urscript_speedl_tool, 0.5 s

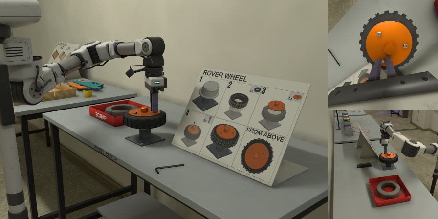R -38 314 1213, 0 100 1, -25 0 97, 16. Base. Camera 438, 0 25 97, 100 0 0

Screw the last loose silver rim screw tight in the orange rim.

speedl(in_tool([-0.001, 0.001, 0.001, 0.01, 0.00, -2.25]), a=5)
rq_move(219)
set_base([0.000, 0.000, 0.000])
